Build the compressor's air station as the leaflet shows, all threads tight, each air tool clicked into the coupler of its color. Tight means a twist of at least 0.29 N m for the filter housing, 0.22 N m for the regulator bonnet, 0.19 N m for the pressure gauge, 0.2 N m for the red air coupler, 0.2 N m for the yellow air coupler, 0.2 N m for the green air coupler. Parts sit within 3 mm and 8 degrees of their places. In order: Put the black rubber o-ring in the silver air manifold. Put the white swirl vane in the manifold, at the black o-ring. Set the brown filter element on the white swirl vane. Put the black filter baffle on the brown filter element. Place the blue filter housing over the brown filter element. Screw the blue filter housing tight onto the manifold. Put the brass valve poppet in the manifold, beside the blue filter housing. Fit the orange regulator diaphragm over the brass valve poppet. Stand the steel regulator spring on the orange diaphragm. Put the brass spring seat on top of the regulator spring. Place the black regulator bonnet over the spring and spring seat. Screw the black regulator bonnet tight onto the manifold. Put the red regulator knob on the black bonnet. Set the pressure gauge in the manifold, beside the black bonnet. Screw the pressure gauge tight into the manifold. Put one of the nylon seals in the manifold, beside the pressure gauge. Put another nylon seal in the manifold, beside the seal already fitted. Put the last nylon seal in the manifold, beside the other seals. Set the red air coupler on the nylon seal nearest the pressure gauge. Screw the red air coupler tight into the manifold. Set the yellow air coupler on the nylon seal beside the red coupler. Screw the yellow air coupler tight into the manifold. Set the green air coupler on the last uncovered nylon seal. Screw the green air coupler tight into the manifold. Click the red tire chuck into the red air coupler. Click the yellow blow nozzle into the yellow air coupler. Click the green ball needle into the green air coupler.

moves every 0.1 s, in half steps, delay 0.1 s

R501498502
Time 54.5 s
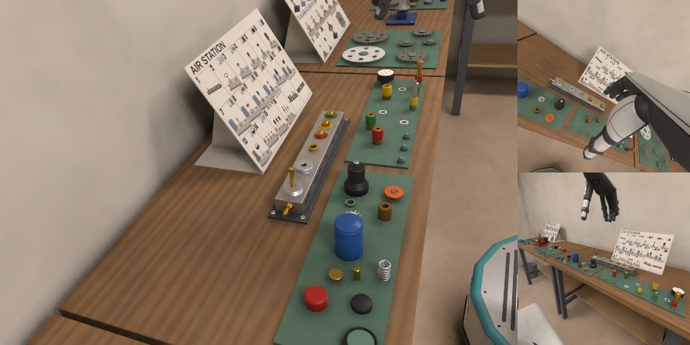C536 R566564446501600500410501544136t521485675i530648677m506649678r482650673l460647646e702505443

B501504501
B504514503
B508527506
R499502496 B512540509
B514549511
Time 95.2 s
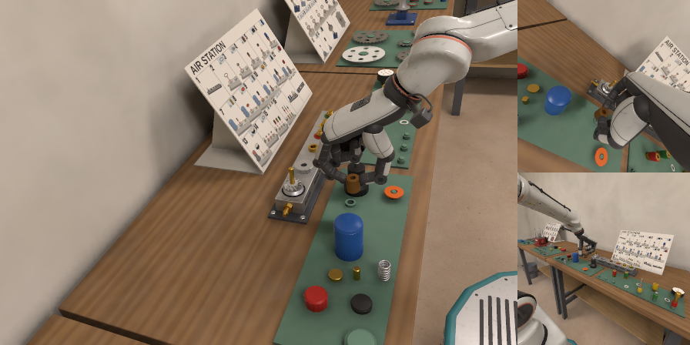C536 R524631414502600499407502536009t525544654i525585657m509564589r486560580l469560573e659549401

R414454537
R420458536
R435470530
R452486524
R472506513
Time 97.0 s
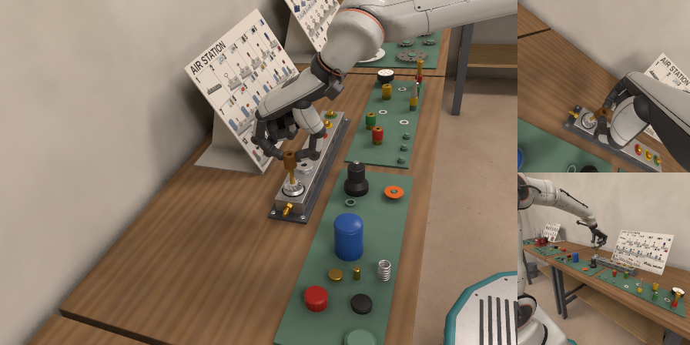C536 R498623425501600500407501536009t525544654i525585657m509564589r486560580l469560573e633550404

R503508497
R502510500
hold
hold
hold
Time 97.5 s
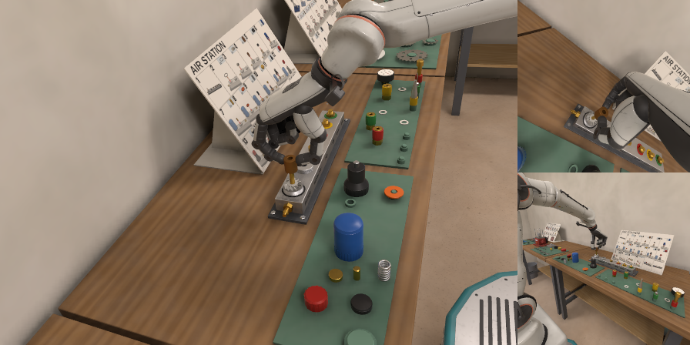C536 R498625424501600500407501536009t525544654i526585656m509564589r486561579l469560572e633550404

R502508501
R502520501
R502528501
R502526501
R502520501
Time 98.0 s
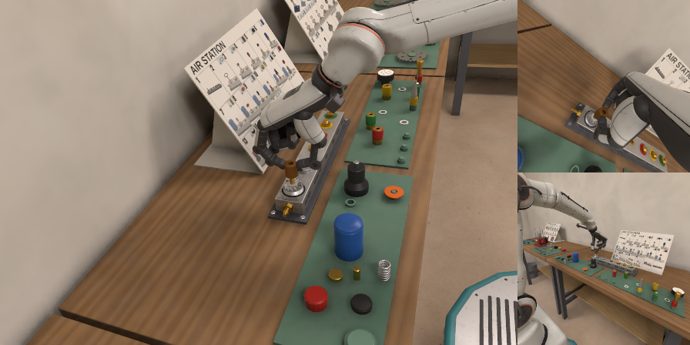C536 R498629425501600499407501536009t525544654i526585656m509564589r486561579l469560572e633551404

R502514500t501506498i501493497
Rt500502499i500498499
Rt500499500i500501500
R502498501t500499500i500501500
Rt500498500i500502500
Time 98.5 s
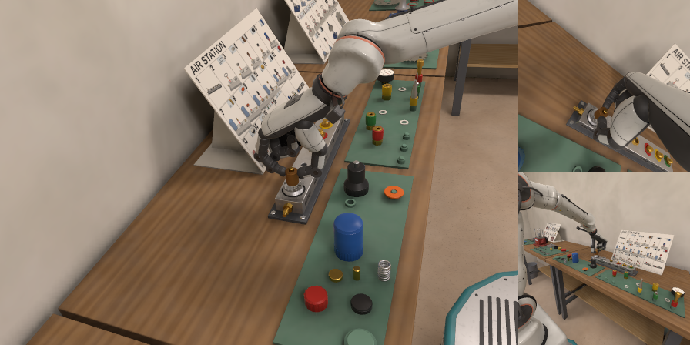C536 R498633425501600499407501536011t524542654i525586657m509564589r486561579l469560572e632551404

Rt500498500i500502500
Rt499495500i499507500m500499503r500499502l500499502
Rt499495500i499508500m500499508r500496504l500500504
Rt500498500m500497510r500498508l500498505
Rm500499510r500499506l501497508
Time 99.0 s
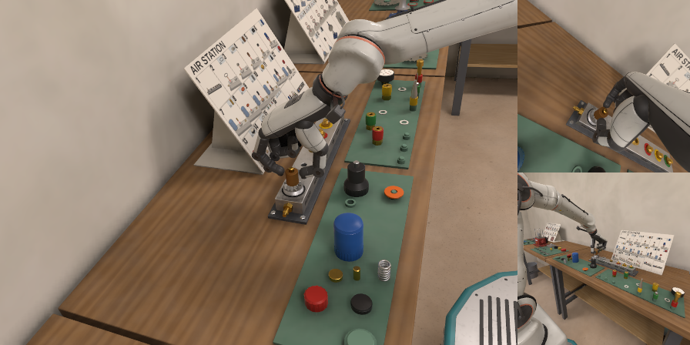C536 R498633425501600500407501536019t524537655i524593657m509562592r486559582l468559574e632551405

Rm499500508r500500504
Rr500500503l501500503
Rm500501503r500500503l501500502
Rr500500503l501500502
Rm500500501r500500503
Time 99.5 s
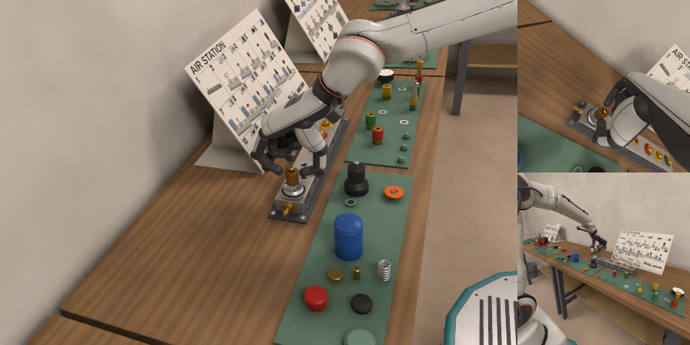C536 R498633425501600499407501536020t524537655i524596657m509562604r486558590l469557582e632551405

Rr500500503l500499501
Rl500499501
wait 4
R502496500
R502490500
R502482500
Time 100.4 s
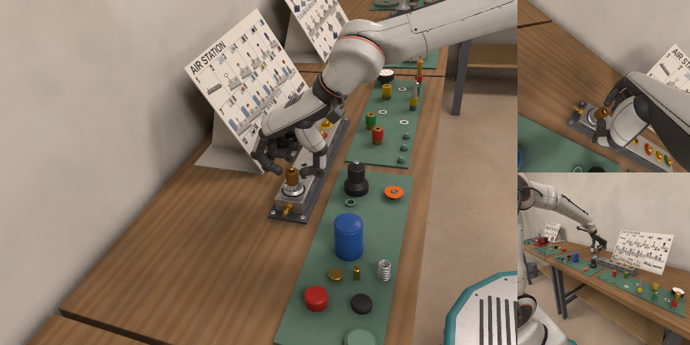C536 R498633425501600499407501536020t524537655i524596657m509562605r486557593l469555585e632551405

R502474500
R502468500
R502468501
R502476501
R502486501
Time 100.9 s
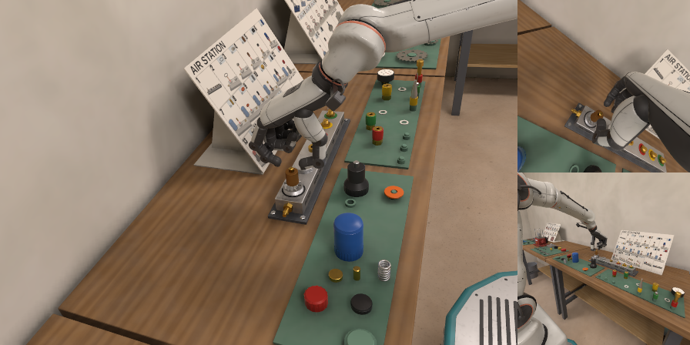C536 R498627425501600500407501536020t524537655i524596657m509562605r486557593l469555585e633550404

hold
hold
hold
R504492491t499495500i499505500
R507486480500502500500
R515490461500504500500
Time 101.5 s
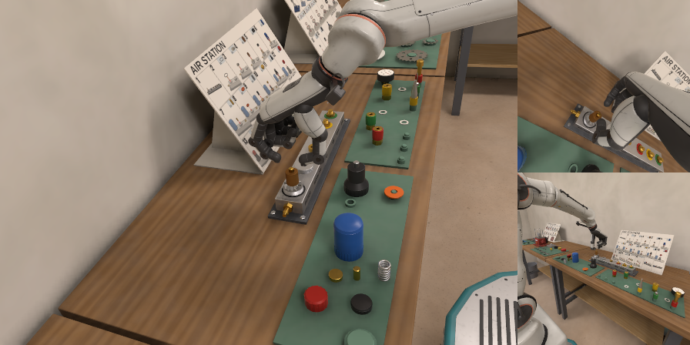C536 R498625424501600499407501536021t524537655i524597657m509562605r486557593l469555585e634550404

R523500443500506500500t500499500
R528508421500508500500
R533510406500510500500
R535510399500512500500
R538512394500512498500
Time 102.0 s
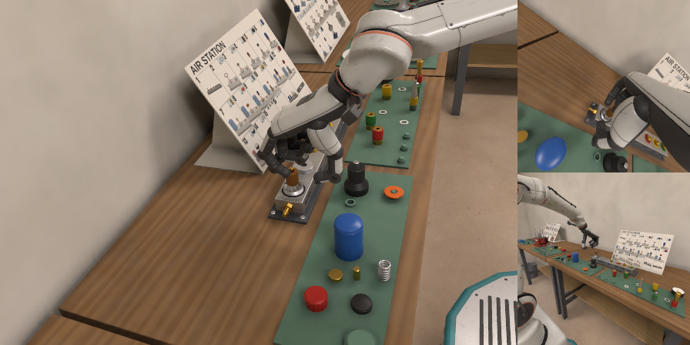C536 R504625407500600500410501543027t523533655i523601657m509562605r486557593l469555585e640549401

R538514394500510498500
R537514398500510498500
R539514398498512499500
R537512398498510499500
R534516403497510497500
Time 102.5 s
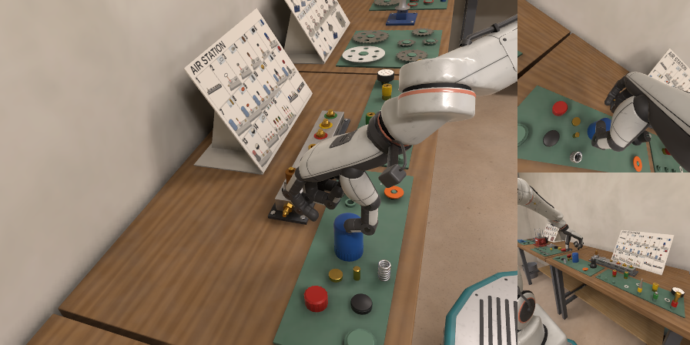C536 R514629378500600500415500553027t523533655i523601657m509562605r486557593l469555585e643549399

R530522412499508496500
R523540433499506496500
R514556457498504499500
R507556480498502499500
R504542493
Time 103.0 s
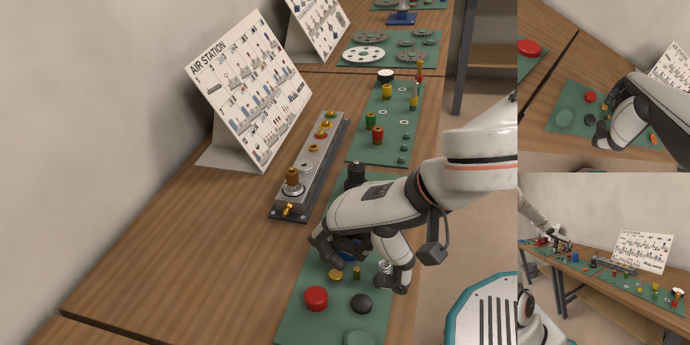C536 R521638358500600500419500559027t523533655i523601657m509562605r486557593l469555585e638550394

R502522501
hold
hold
hold
R500514500
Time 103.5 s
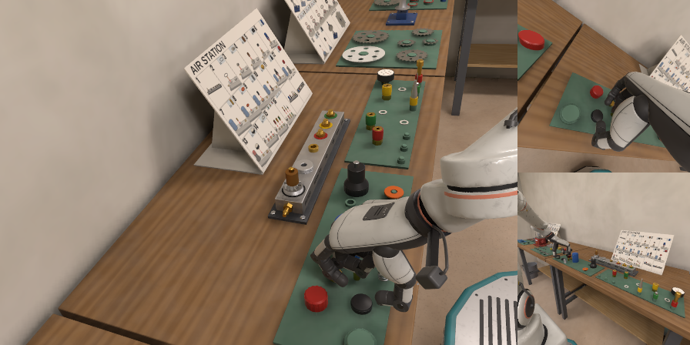C536 R521644357501600499419501559027t523533655i523601657m509562605r486557593l469555585e637550393

R500530500
R502534500
R502524501
R502512501
hold
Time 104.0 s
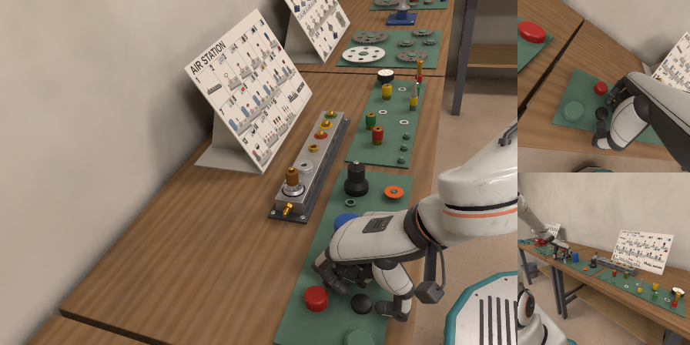C536 R521650356501600499419501559027t523533655i523601657m509562605r486557593l469555585e635551392

R502500501
hold
Rt500505500i500497500
Rt501507500i501495500
hold
Ri501495500
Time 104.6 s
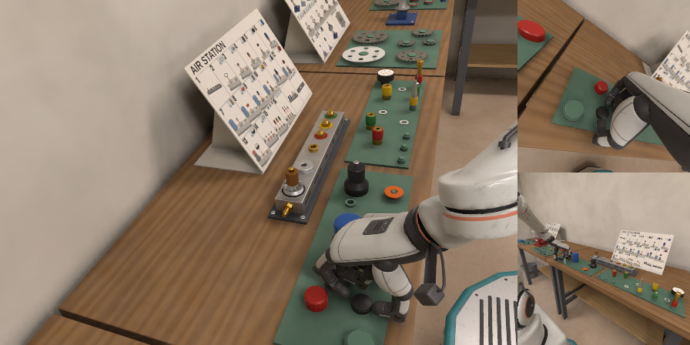C536 R521650357501600499419501559020t524538655i524597656m509562605r486557593l469555585e635551392

Ri500495500
Rt500501500i500495500
Rt500502500i500495500
Rt500498500i500500501
Rt500501499i501498499m500500499r500500499l501500499
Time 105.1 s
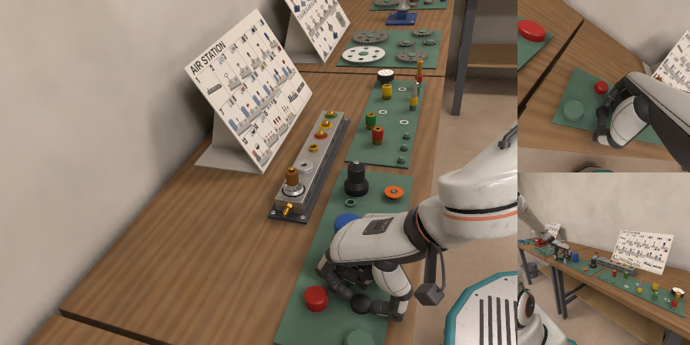C536 R521650356501600499419501559015t524540655i524592657m509562605r486557593l469555585e635551392

Rt500505498i501495498m500500496r500500496l501501496
Rt500508497i501492496m500500495
Ri501493497m500500495r500500496l501501496
Rt501508498i501492497m500500495r500500496l501501496
Rm500500496r500500496
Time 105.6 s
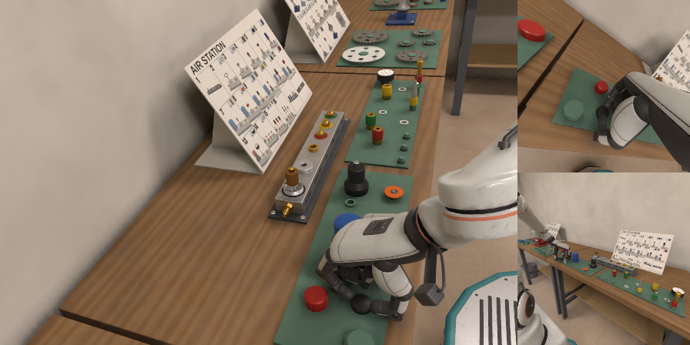C536 R521651356501600499419501559013t524541654i525590655m509562599r486557589l470556580e635551392

Rt501508498m500500496r500501496l500501497
Rt501509497m500500496r500501496l500501497
Rm500500496r499501496l500501497
Rm500501496r499501496l500501497
hold
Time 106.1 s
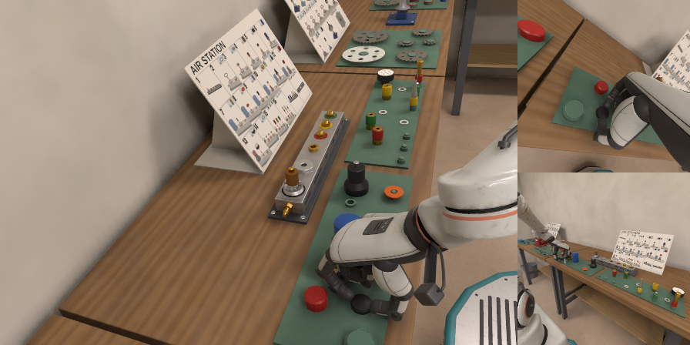C536 R521650356501600499419501559013t524541654i525590656m509562592r486558582l470558575e635551392

Rm500502498r500502498l500501498
hold
R500494500
R500488500
R500482502
R502478501
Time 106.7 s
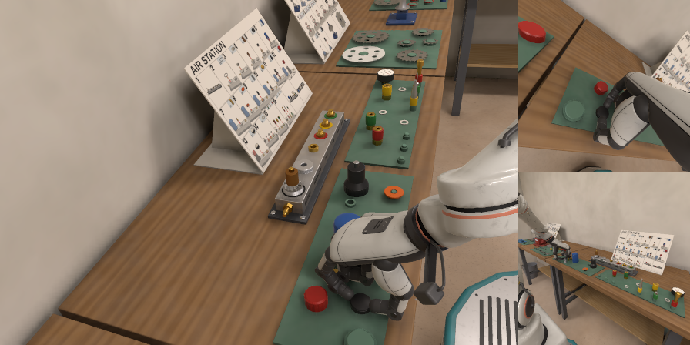C536 R521649356501600499419501559014t524542654i525590656m509564590r486560580l469559572e635551392

R502478501
R500478500
R500486500
hold
hold
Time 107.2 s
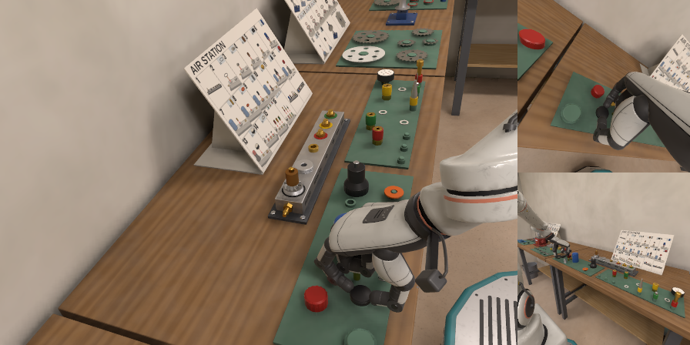C536 R521645356501600499419501559014t524542654i525590656m509564590r486560580l469559572e637550392

hold
hold
R502484501
R500466502
R499444504
R497432513
